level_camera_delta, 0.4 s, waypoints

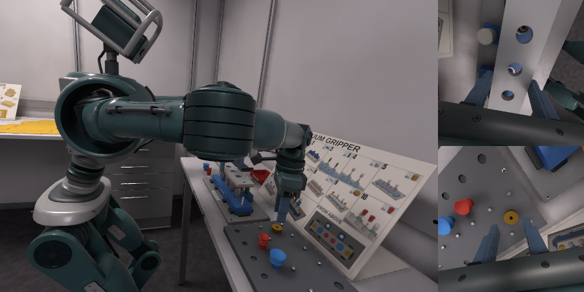R 192 285 490, -1 100 0, 13 0 99, 38. L 68 248 697, -1 100 1, -95 0 -31, 56. Base. Camera 345, 2 24 97, 99 -10 0

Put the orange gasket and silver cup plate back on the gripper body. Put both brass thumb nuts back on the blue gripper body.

R500509500500497499500 L503520492500500499494 B500500500
